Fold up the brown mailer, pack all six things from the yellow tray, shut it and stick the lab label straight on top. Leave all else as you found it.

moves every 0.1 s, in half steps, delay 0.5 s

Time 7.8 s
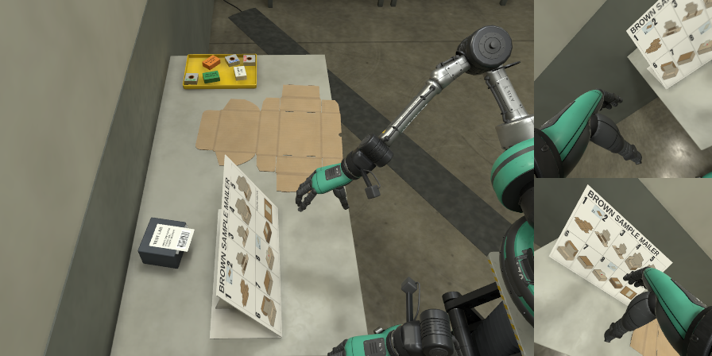C550 R531739431500600499400500499096t515488623i521606624m504606625r487607622l472604602e618653478 L542739334500600500600500501096t515512623i521394624m504394625r487393622l472396602e611758314

B501437499
B501436499
B501435499
B501434500
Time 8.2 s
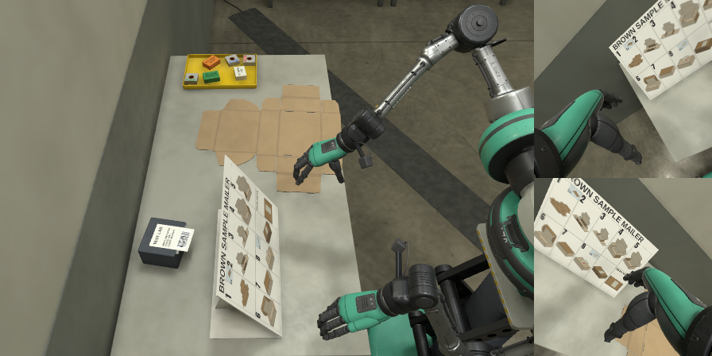C550 R531739454500600499400500499096t515488623i521606624m504606625r487607622l472604602e617653501 L541739356500600500600500500096t515512623i521394624m504394625r487393622l472396602e611758337

B501434499
B500434500
B500434499
B501434500
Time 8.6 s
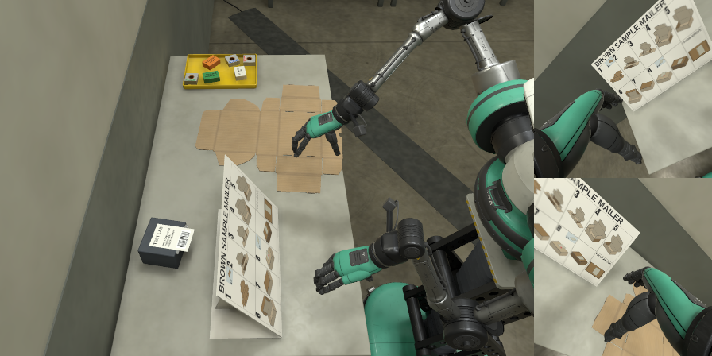C550 R530739480500600499400500499096t515488623i521606624m504606625r487607622l472604602e617653526 L540739382500600500600500500096t515512623i521394624m504394625r487393622l472396602e610758362

B501435499
B501436500
B501437499
B501438500
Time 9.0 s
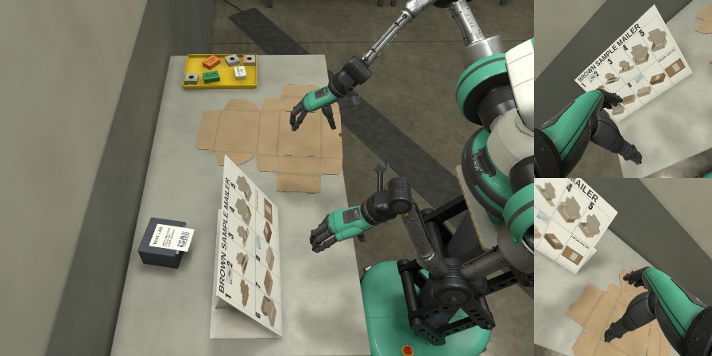C550 R530739507500600499400500499096t515488623i521606624m504606625r487607622l472604602e616653553 L540739409500600500600500500096t515512623i521394624m504394625r487393622l472396602e609758389

B500439499
B500441499
B501443499
B501446500
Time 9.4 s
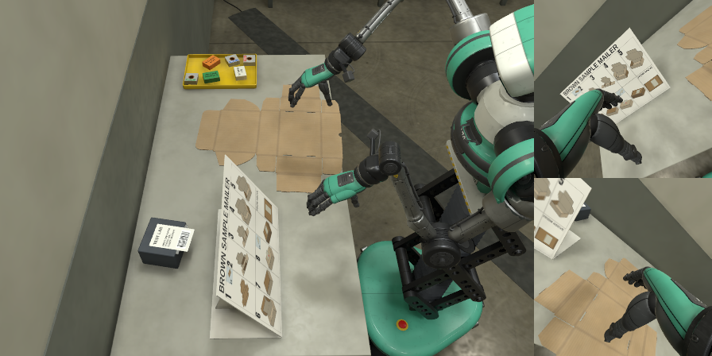C550 R529739533500600499400500499096t515488623i521606624m504606625r487607622l472604602e616653579 L539739435500600500600500500096t515512623i521394624m504394625r487393622l472396602e609758415

B501448500
B500451500
B500453499
B500456499
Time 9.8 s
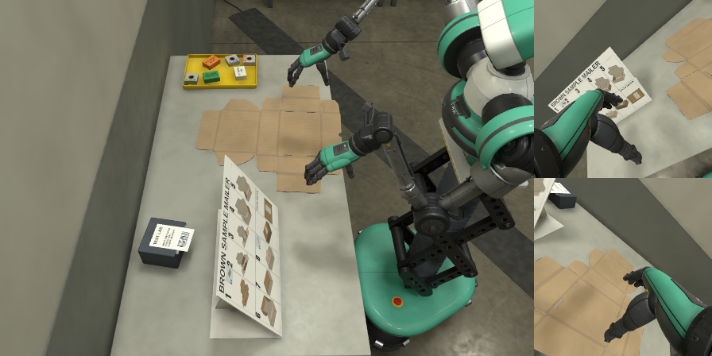C550 R529739557500600499400500500096t515488623i521606624m504606625r487607622l472604602e616653603 L539739459500600500600500500096t515512623i521394624m504394625r487393622l472396602e608758439

B501460499
B501464500
B501467500
B500470500
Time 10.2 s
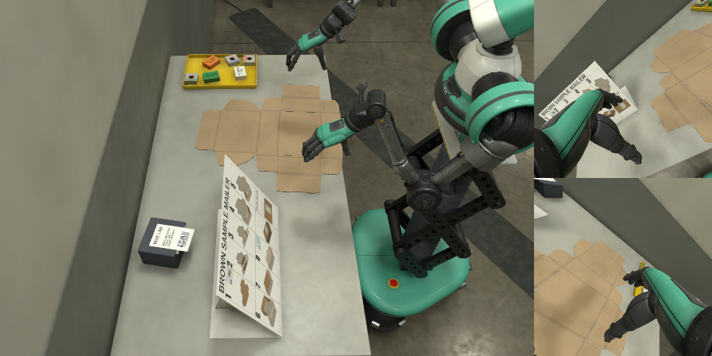C550 R529739577500600499400500500096t515488623i521606624m504606625r487607622l472604602e616653623 L538739479500600500600500500096t515512623i521394624m504394625r487393622l472396602e608758459

B500474500
B500478500
B500482500
B500486500
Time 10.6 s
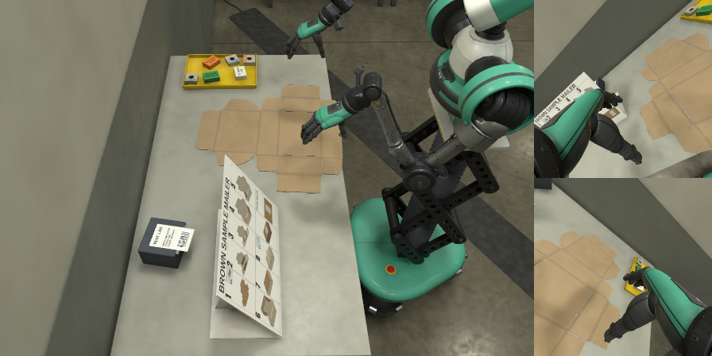C550 R528739593500600499400500500096t515488623i521606624m504606625r487607622l472604602e615653638 L538739495500600500600500500096t515512623i521394624m504394625r487393622l472396602e608758474

B500490500
B500494500
hold
hold
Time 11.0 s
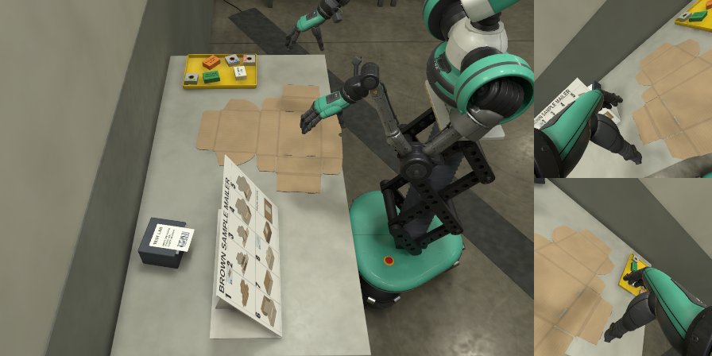C550 R529739603500600499400500500096t515488623i521606624m504606625r487607622l472604602e616653647 L538739505500600500600500500096t515512623i521394624m504394625r487393622l472396602e608758483

hold
hold
hold
hold
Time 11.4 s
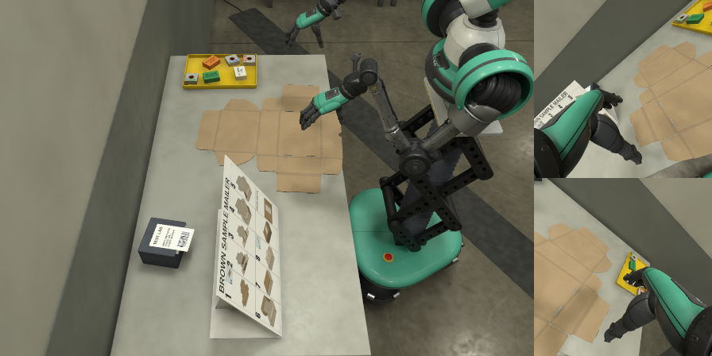C550 R529739605500600499400500500096t515488623i521606624m504606625r487607622l472604602e616653650 L538739507500600500600500500096t515512623i521394624m504394625r487393622l472396602e608758486

R500502500 L500502500
R500516500e499530513 L500516500e499516499
R500534500e497558520 L500534500e496536499
R500552500e497576523 L500552500e502556538
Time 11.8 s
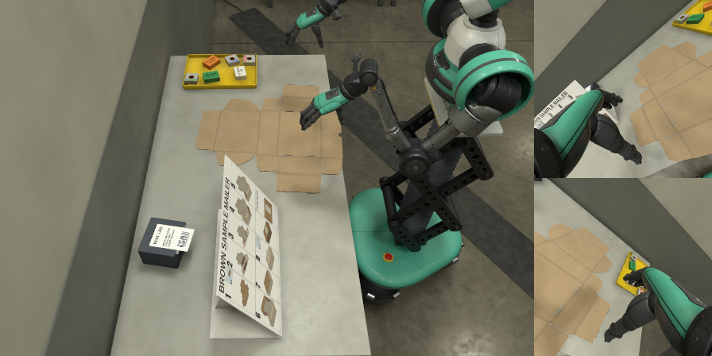C550 R529739604500600499400500500096t515488623i521606624m504606625r487607622l472604602e616653650 L538739506500600500600500500096t515512623i521394624m504394625r487393622l472396602e608758486

R497556500e496572518 L497554500e509560574
R499554501e496568516 L499554501e512556579
R501546501e497564514 L501546501e504548558
R501528499e506558514 L503530500e490540538
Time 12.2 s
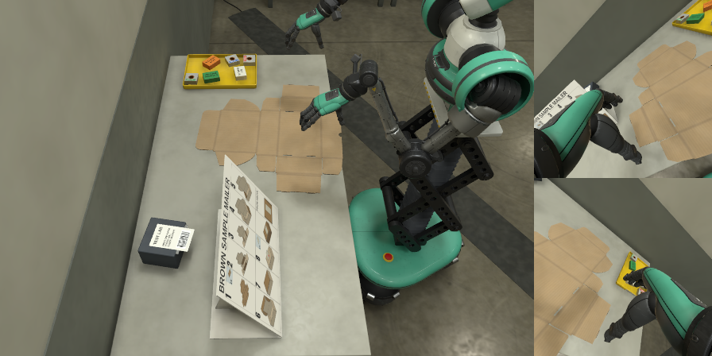C550 R529743604500600499400500500096t515488623i521606624m504606625r487607622l472604602e615658652 L538742506500600500600500500096t515512623i521394624m504394625r487393622l472396602e608761486

Re504534510 Le489522523
R501500499 L501500499
hold
hold
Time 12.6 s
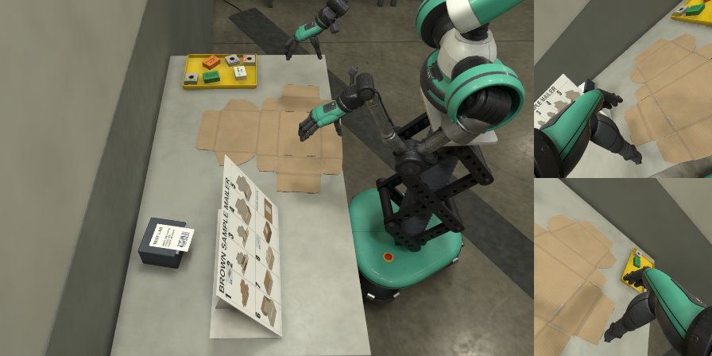C550 R528754605500600499400500500096t515488623i521606624m504606625r487607622l472604602e614672655 L538753507501600501600499500096t515512623i521394624m504394625r487393622l472396602e610773499

hold
hold
R499500501
R497498508
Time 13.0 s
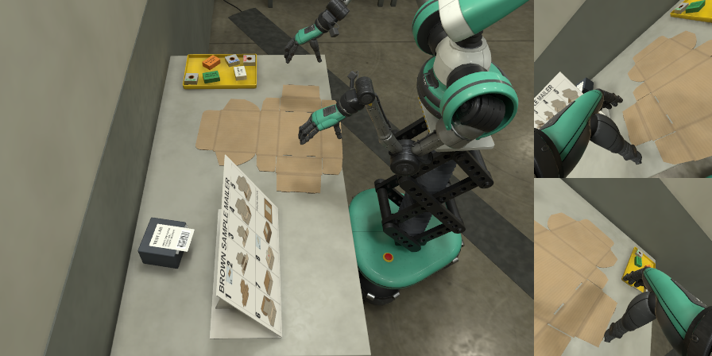C550 R528755604500600499400500500096t515488623i521606624m504606625r487607622l472604602e615676656 L538754506500600500600500500096t515512623i521394624m504394625r487393622l472396602e608775502

R493492521500502503500
R490486538501504504500e518518518
R486482554501506507500e527528527
R483480571501508507500e534536531
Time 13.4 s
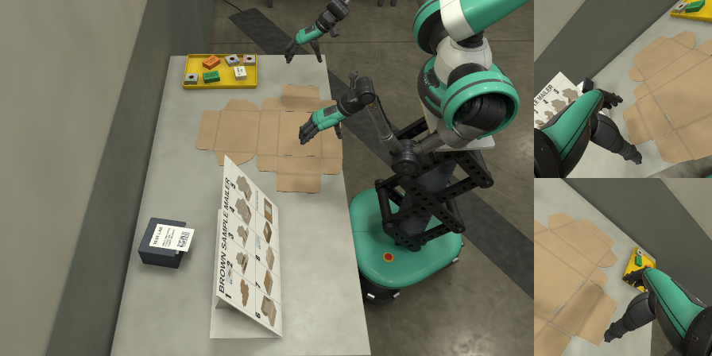C550 R528755605500600499400500500096t515488623i521606624m504606625r487607622l472604602e615676656 L538755507500600500600500500096t515512623i521394624m504394625r487393622l472396602e608775502

R485480584500510506500e540544534
R488484595500510506500e541558535
R492490599500508506500e544570535
R498502605500508503500e544580532
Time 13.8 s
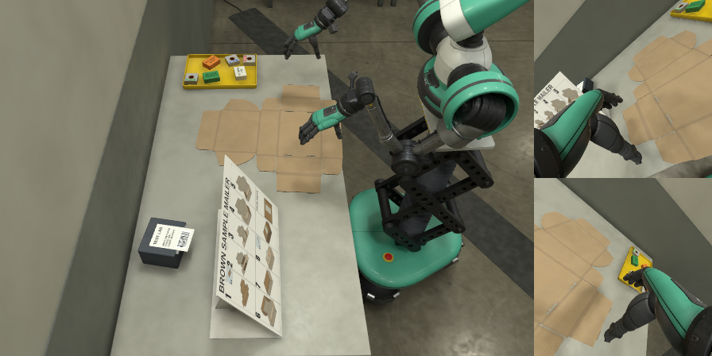C550 R526752613497600500400497503096t515488623i521606624m504606625r487607622l472604602e619679660 L538755506500600500600500500096t515512623i521394624m504394625r487393622l472396602e608775502

R503514602497508500500e538590527
R506528593496506499500
R509544582494500497500
R507554564494494497500e518618501
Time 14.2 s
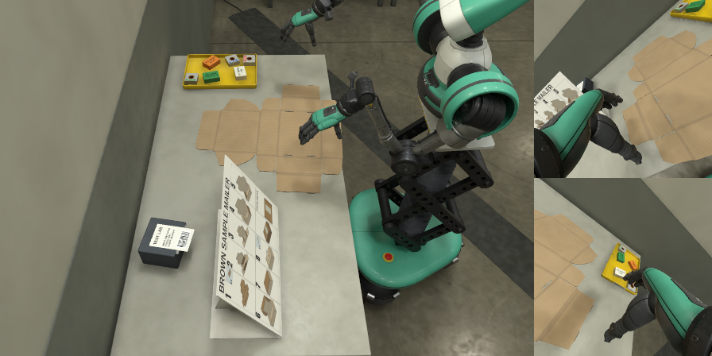C550 R524749629493600500401493508096t515488623i521606624m504606625r487607622l472604602e627691667 L538755506500600501600500500096t515512623i521394624m504394625r487393622l472396602e608775502

R502562544493488496500e507624490
R493564516492480497500e490620479
R484564490493474499500e476614468
R473558465496466501500e462608456
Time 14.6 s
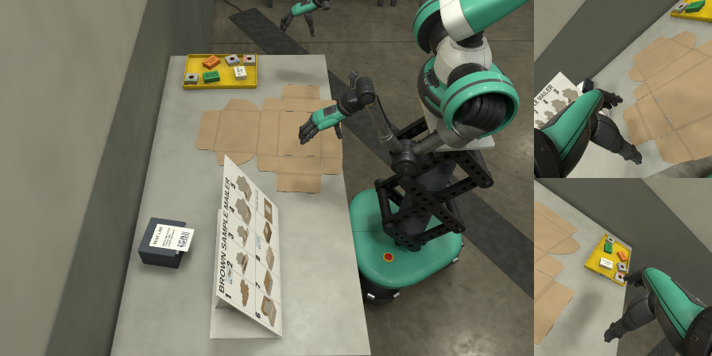C550 R525754648493600497401494512096t515488623i521606624m504606625r487607622l472604602e634710671 L538755507500600500600500500096t515512623i521394624m504394625r487393622l472396602e608775502

R460548441497460506500e446596446
R452536418497454508500e435582441
R449526401499452510500e430570437
R449512393499452513500e428556434
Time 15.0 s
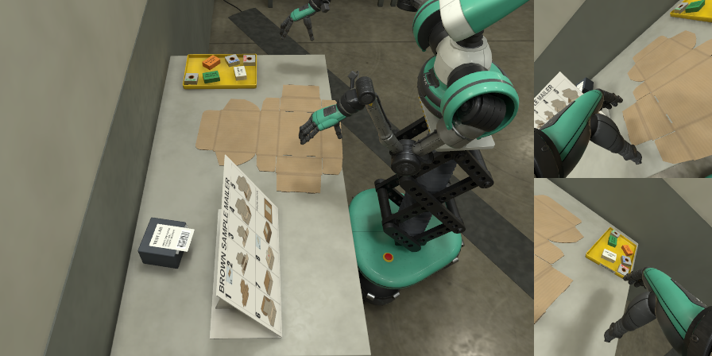C550 R524767653496599490400496500096t515488623i521606624m504606625r487607622l472604602e633734667 L538755507500600500600500500096t515512623i521394624m504394625r487393622l472396602e608775502

R450500388500454514500e430540434
R456492391501456516500e435526438
R463486398503460514500e443518444
R470484411501466513500e450512451
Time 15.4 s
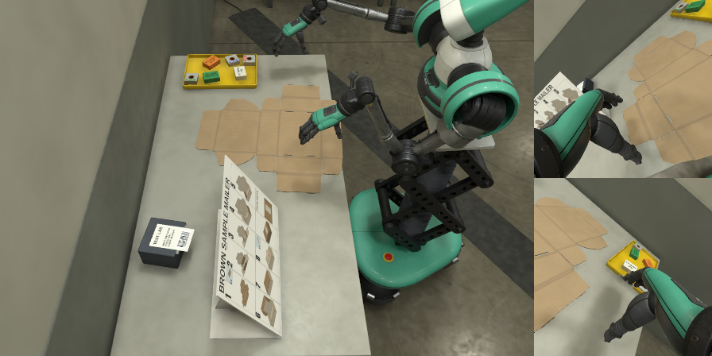C550 R515775638495599487405492470096t515488623i521606624m504606625r487607622l472604602e620752656 L538755507500600500600500500096t515512623i521394624m504394625r487393622l472396602e608775502

R477482427501472513500e462506459
R484486445501478510500e472504469
R490490465501486507500
R497496483
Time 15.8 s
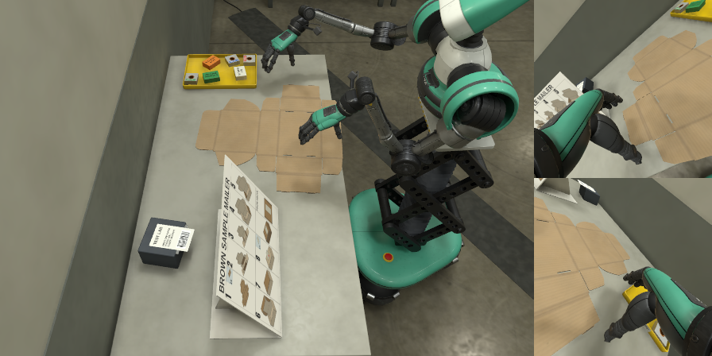C550 R506774616491598485420484442096t515488623i521606624m504606625r487607622l472604602e607758643 L538755506500600500600500500096t515512623i521394624m504394625r487393622l472396602e608775502

hold
hold
hold
R500500500
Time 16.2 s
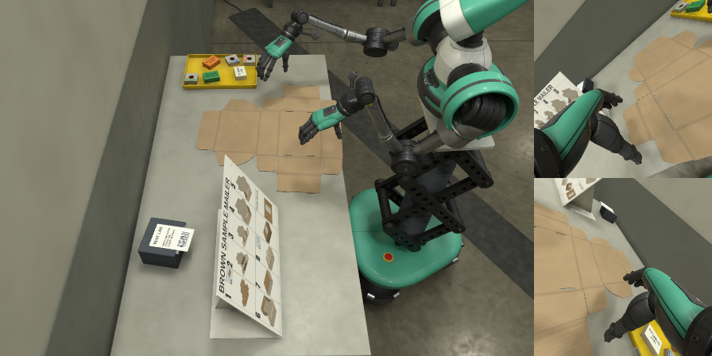C550 R502772604487598485432480430096t515488623i521606624m504606625r487607622l472604602e601759637 L538755506500600500600500500096t515512623i521394624m504394625r487393622l472396602e608775502

hold
L494498506499504501500
L483496514496514504500e491498489
L469496528492528509500e484496476
L458496543489540511500e477492463
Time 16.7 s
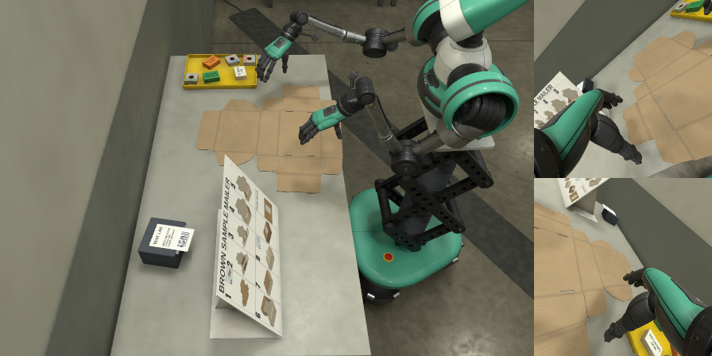C550 R502771603486598485432479429096t515488623i521606624m504606625r487607622l472604602e601759637 L538755506500600500600500500096t515512623i521394624m504394625r487393622l472396602e608775502

L448500555486550514500e472488455
L444504565484558513500e466484444
L442516570486564511500e463478435
L445526567489566509500e462472428
L449538557493564504500e463466421
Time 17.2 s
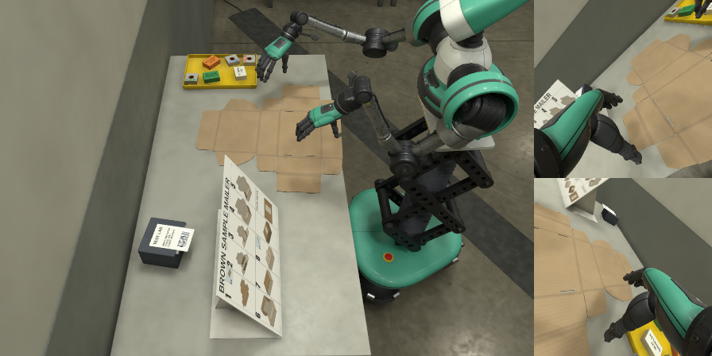C550 R502771603486598485432479430096t515488623i521606624m504606625r487607622l472604602e601759637 L534754510496600496599503487096t515512623i521394624m504394625r487393622l472396602e605774498

L454546541499560501500e466460418
L458550520503552497500e470454417
L459548496510540493500e474450415
L456542473514528491500e480448418
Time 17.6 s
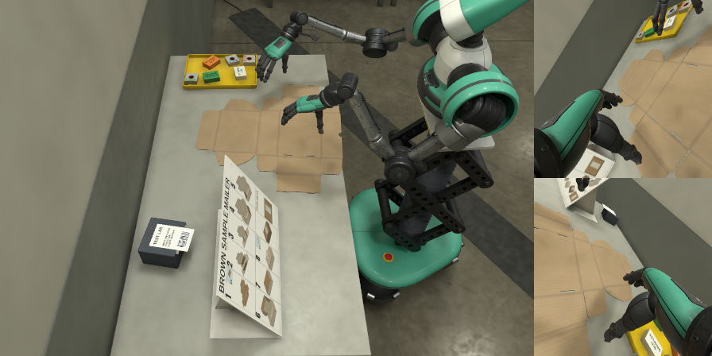C550 R502771603486598485432479430096t515488623i521606624m504606625r487607622l472604602e601758637 L522756523486598489585507448096t515512623i521394624m504394625r487393622l472396602e598770486

L453534454520518491500e487448422
L453524439521508493500e494448429
L454512429521498496500e498452436
L457502427520492497500e503458446
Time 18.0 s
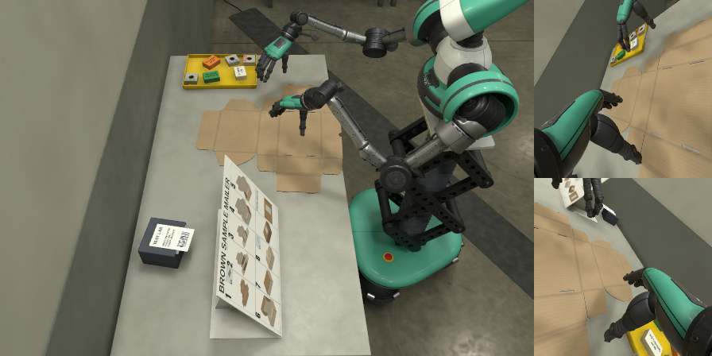C550 R502771603486598485432479430096t515488623i521606624m504606625r487607622l472604602e601758637 L513765530483598493559504420096t515512623i521394624m504394625r487393622l472396602e591761470

L462498431517490500500e504464456
L469494444514490500500e504472467
L480496460508492500500e503482480
L490498482e501492490
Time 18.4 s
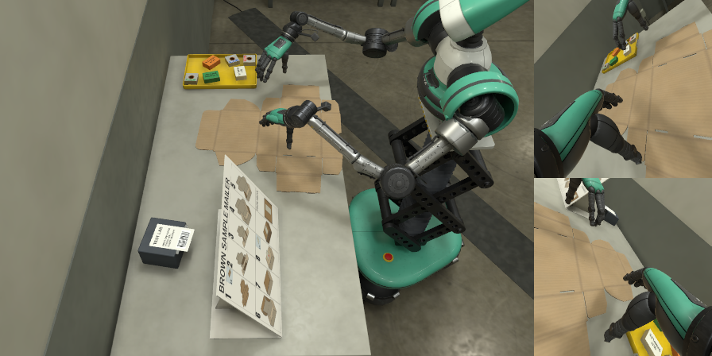C550 R502771603486598485432479430096t515488623i521606624m504606625r487607622l472604602e601759637 L504771521489599506551511415096t515512623i521394624m504394625r487393622l472396602e588750456

L497498494501498501500
hold
hold
hold
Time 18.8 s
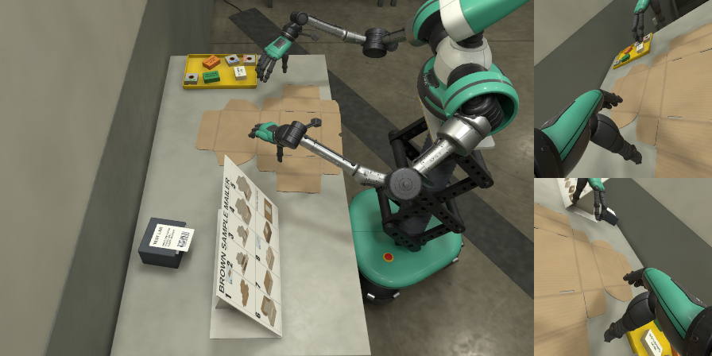C550 R502771603486598485432479430096t515488623i521606624m504606625r487607622l472604602e601759637 L497771509489598516556520420096t515512623i521394624m504394625r487393622l472396602e589744449

hold
Li499500500m500507500r500502500
Li497500500m500533494r500520501l501508504
Li495500500m501555473r501552487l503537506
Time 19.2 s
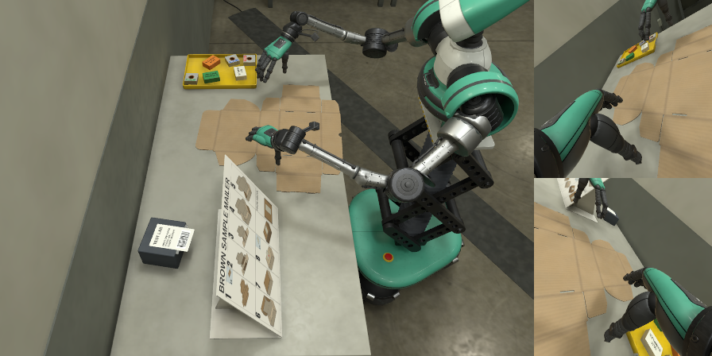C550 R502771603486598485432479430096t515488623i521606624m504606625r487607622l472604602e600759637 L496771507488598517557521421096t515512623i521394624m504394625r487393622l472396602e589744448

Lm502549457r502561457l507561486
Li497500500m502525462r502539448l506551460
Lm501507480r502512463l504524456
Lm500502493r501501489l501504476
Lm500501495r500500498l500500493
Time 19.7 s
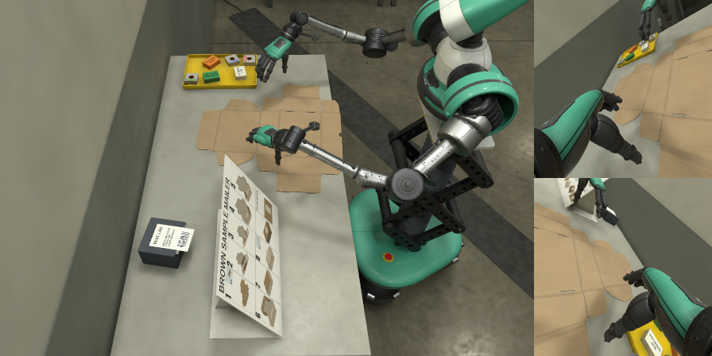C550 R502771603486598485432479430096t515488623i521606624m504606625r487607622l472604602e600759637 L496771507488598517557521421084t515512623i518395624m504431616r488421621l473411608e589744448

Lm500500496r500500498l501500498
Ri499500500m500493500r500499500 Ll500500498
Ri497500500m500467494r500480501l501492504 Lr500500498
Ri495500500m501445473r501448487l503463506 Ll500500498
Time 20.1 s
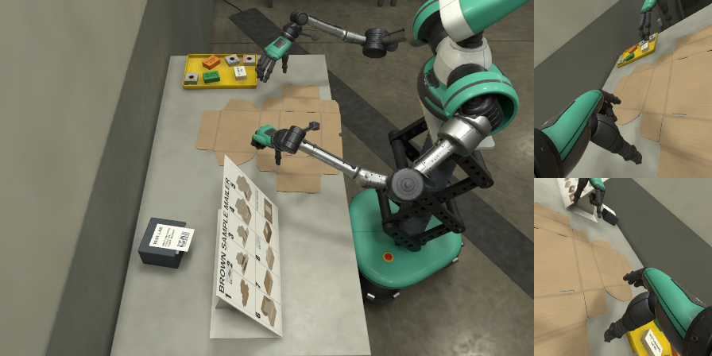C550 R502771603486598485432479430096t515488623i521606624m504606625r487607622l472604602e601759637 L496771507488598517557521421071t515512623i515395624m506456578r490460569l479462564e589744448

Rm502451457r502439457l507439486
Ri497500500m502475462r502461448l506449460
Rm501493480r502488463l504476457 Ll500499499
Rm500498493r501499489l500497473
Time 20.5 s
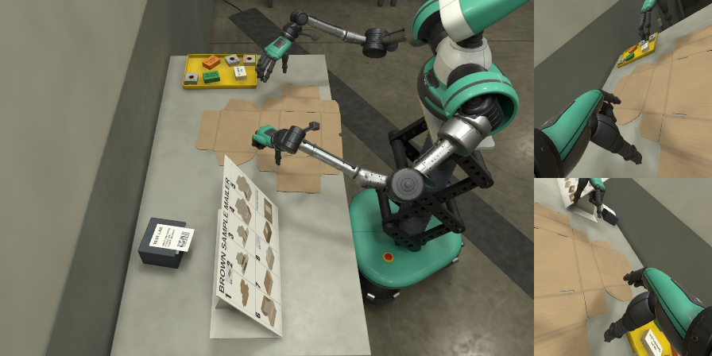C550 R502771603486598485432479430096t515488623i520606624m504593625r487600622l472602603e601759637 L496771507488598517557521421072t515512623i515395624m506456574r490460567l479462562e589744448

Rm500499495r500500498l500501490
R497506500t500502501i500493502m500500496r500500497l500501496 L497506500t500497501i500507502
R486538497t500508501i500488501 L489540506t500492501i500513501
R476572493t500512501i500485498 L479578510t500489501i500515498
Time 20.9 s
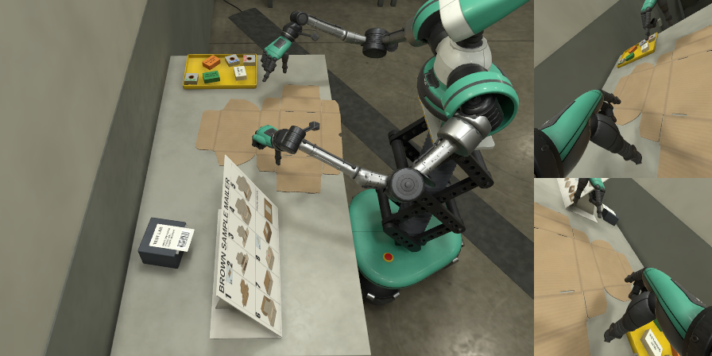C550 R502771603486598485432479430072t515488623i515605624m506544579r490540571l479538571e601759637 L496771507488598517557521421072t515512623i515395624m506456574r490460567l479462560e589744448

R470592490t500513501i500489494 L473598513t500488500i500511494
R472588492500498500500i500492491 L472586511t500490497i500506493
R484556493i500496493 L483552509500500500500t500490491i500504493
R494520497t500501497i500497493 L494518503t500495493i500504493
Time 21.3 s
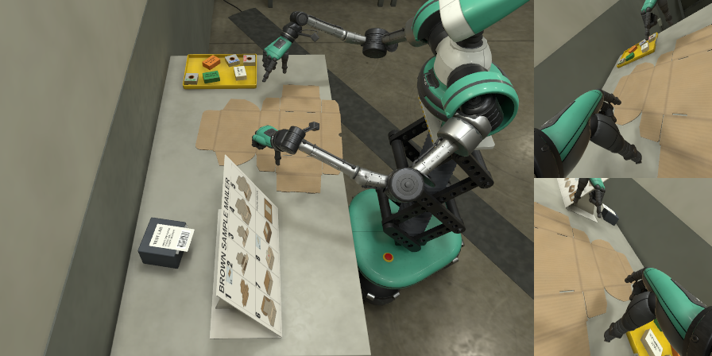C550 R501774603486598485432479430065t515490624i515597626m506543574r490540567l479539560e600759636 L495773508488598517557521421064t515509624i515403626m506456574r490460567l479461560e589745449

R501500499t500505493i500498496 Lt500497494
Rt500505492 Lt500496497i500502500r500500499
Rt500504493 L501500499t500490497i501507499m500500498r500499498l500500498
Rt500504493 Lt500498499i500502499m501500500r500500499l500500499
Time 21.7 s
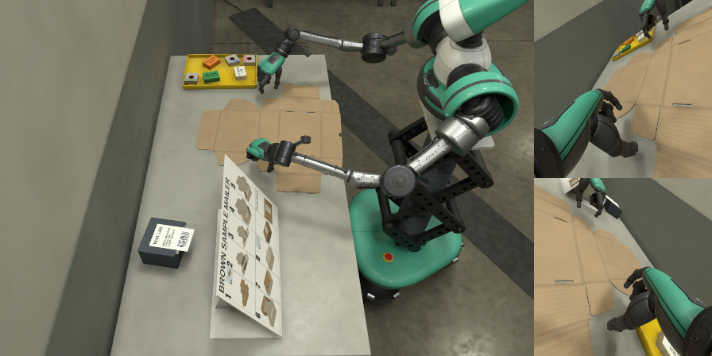C550 R496790601487598484433479429045t515504625i515583616m506544574r490540566l478539560e599761631 L490790510489598517557520421042t515493621i515416618m506456574r490460567l479461560e587749457

R499512501t500505501i501494499m500500499r500500499l500500499 L499512501t500495500i500505498m500500498r500500498l500500498
R501530501t500500499i499500500m501500500r500501500 L499528504t499505500i499496500m500500499r500500499l501500500
R503540500t500500497i500502500m500500501 L500538506t500503497m500500501r500500501l501500501
R500536497m500500501 L500536503m500500502
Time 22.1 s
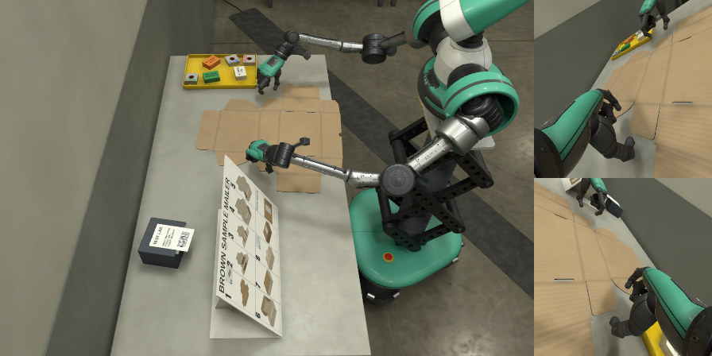C550 R496790601486598484433479429038t516510616i515581613m506544574r490540566l478539560e599761631 L490790510489598517557521421030t515485614i516423613m506456573r490460565l478461559e587749457

R499524493i500501500 L500522506t500501498l500500501
R500512489 L501510510
R500504486r500499500 L501502513
R500502483 L501502516
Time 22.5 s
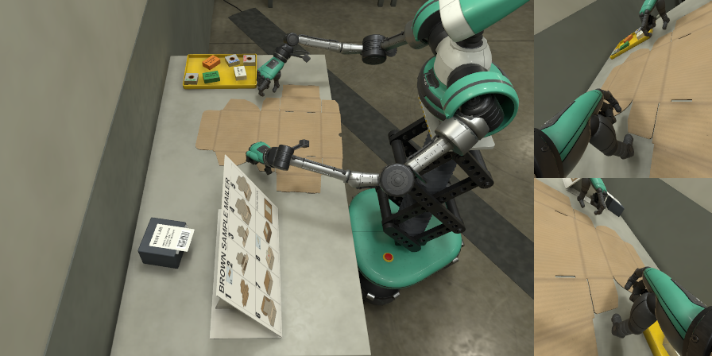C550 R496795601486598484433479429035t516512614i515580612m507543574r490541566l478539559e599762630 L490795510489598517557520421034t515487613i515420613m506456573r490460565l479461559e587751459

R500502483t500499500 L501502516
R499500484 L501500518
R499496487 L501496516
R499490490 L501492513t503499500
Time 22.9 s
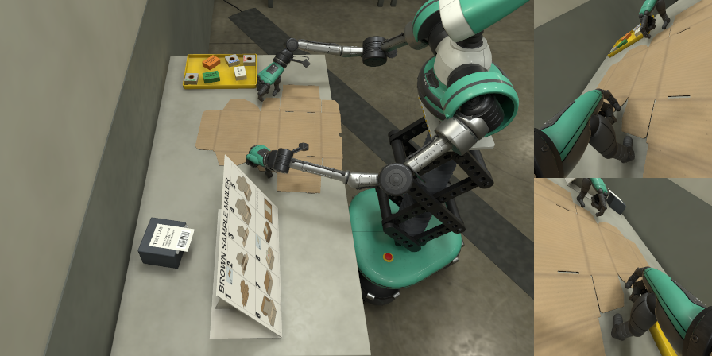C550 R496798600486598485433479429035t515513611i515582612m506544575r490541566l478539559e599763629 L490798512489598517557521421035t515488611i515419613m506456574r490460566l479461560e587752460

R499484493t504502500 L499486510t505498500
R499476493t505503500 L500478508
R500470489t506504499 L501470513t506496499
R499466484 L504468516t507496498
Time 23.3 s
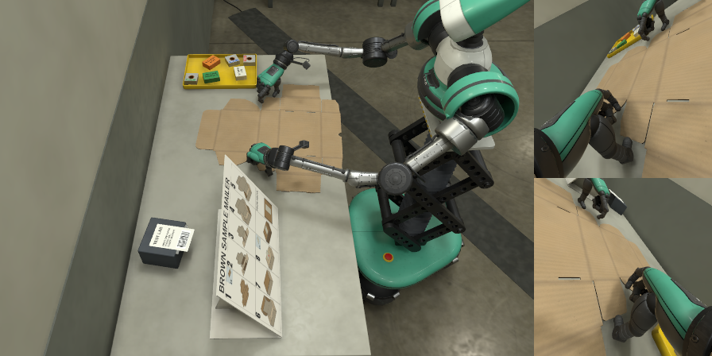C550 R496798597486598485433480429037t512510612i515582612m506544575r490540566l478539559e599763628 L490797514488598516557520420037t512490612i515419613m506456574r490460566l479461560e587752461

R498464479t507505498 L502464521t507495498
R497464475 L502464527t508495498
R498468470t508506498 L502466533t508495498
R498476467 L503474534t508495498
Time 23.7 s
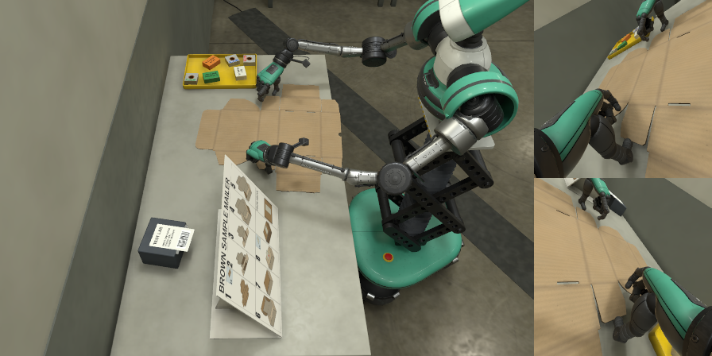C550 R495794597486598485433480429038t512509613i515582612m506544575r490540566l478539559e599763629 L490794515488598516557520420038t512491613i515419613m506456574r490460566l479461560e586751460

R499496493 L500494508t508496498e499494496
R500520531t507503499 L494522469
R503548551t506501500 L494548449t506500501
R503558542t503500501 L497560458t501501502
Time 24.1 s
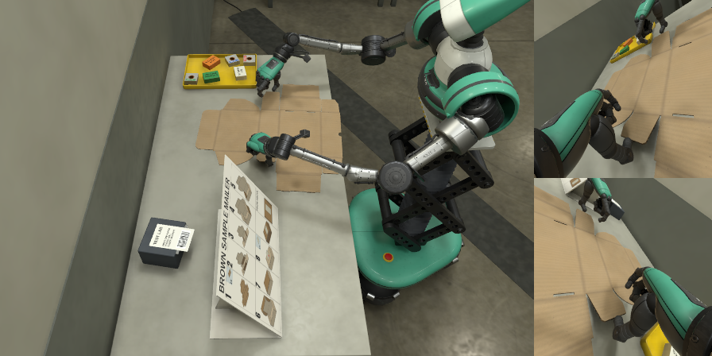C550 R495786594486598485433480429036t513512611i515582612m506544575r490540566l478539559e597761629 L491786517488598516557520420035t513488611i515419613m506456574r490460566l479461560e585749460

R503554517t496498501 L501554482t496503502
R500538497t495497501 L503542503t494503501
R498522479 L502520521
R498508473 L502508527
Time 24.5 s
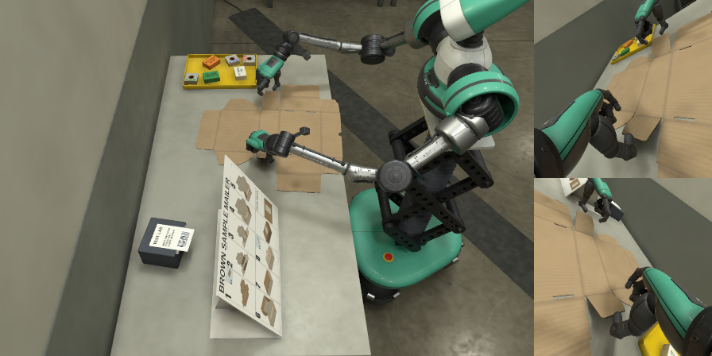C550 R495789598487598485433480429032t520515610i515582612m506544575r490540566l478539559e598761630 L490789514489598517557520420032t521485609i515419613m506456574r490460566l479461560e586749459

R497494472497506497500 L500494528501494499500
R496480476494514494500t499500500 L497482525504488493500
R494464475489522492500 L496466527508478489500
R491450472484528487500 L494452528514472486500
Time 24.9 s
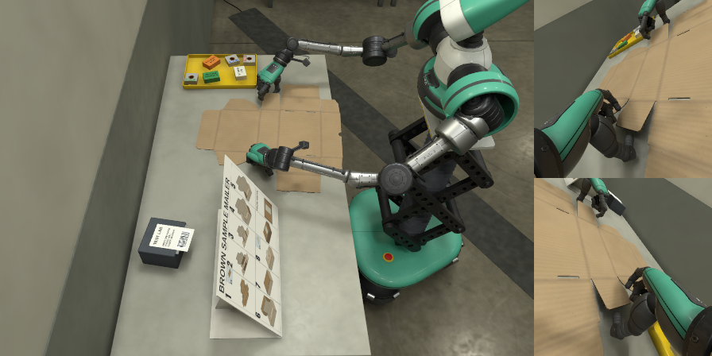C550 R495798598487598484433479429035t516513611i515582612m506544575r490540566l478539559e599763628 L490797513489598517557521421035t516488611i515419613m506456574r490460566l479461560e587751460

R490450462482532487500 L496450538517466486500
R490458453482534487500 L496458547518466484500t501499500
R491474443480536489500 L499474555520466486500
R491490441479536490500 L499490558521464487500
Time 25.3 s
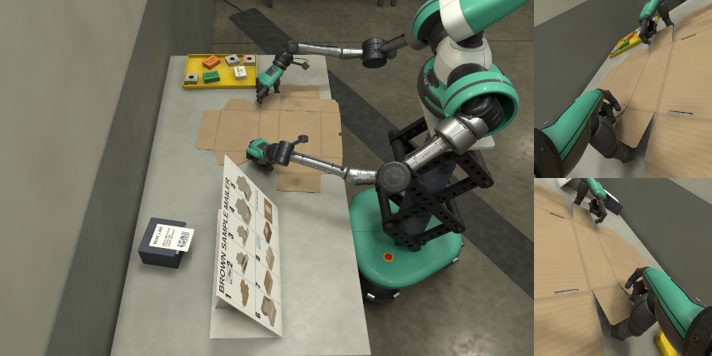C550 R494793592489597480425479438035t514512611i515582612m506544575r490540566l478539559e599764627 L490793520492598520566520428036t514488611i515419613m506456574r490460566l479461560e586751462

R491510441477536492500t502501500m500500499 L502512558521464490500
R493526445476534493500 L502524555521466490500
R496538453482526496500t502500500 L502536547516474493500t501500500e507522524
R498544462 L502540541e504514524
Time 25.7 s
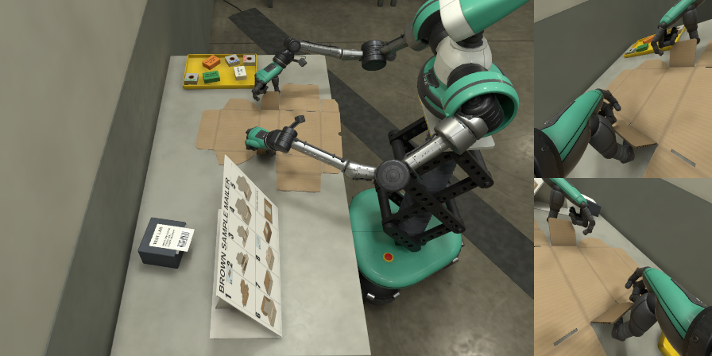C550 R492786584491595471412479457036t514511611i515582612m506544575r490540566l478539559e598765623 L489786528496595530581521445035t514488611i515419613m506456574r490460566l479461560e585751463

R498546473 L503544528
R500546483t501500501 L504542516t501500501
R500534492 L503530506
Lt500502502
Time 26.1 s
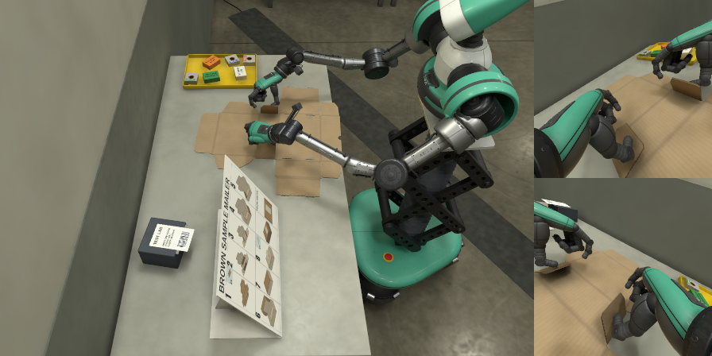C550 R491790573489590459404479481035t515512611i515582612m506544574r490540566l478539559e600770615 L489790539494591541592520468035t515488611i515419613m506456574r490460566l479461560e586755468

R497492506t500498502 L499498496
R497456520t500496502 L494462483t500506503
R502416538506492503500 L493422462493508504500t500507503
R512394551517480506500 L498394445486520509500
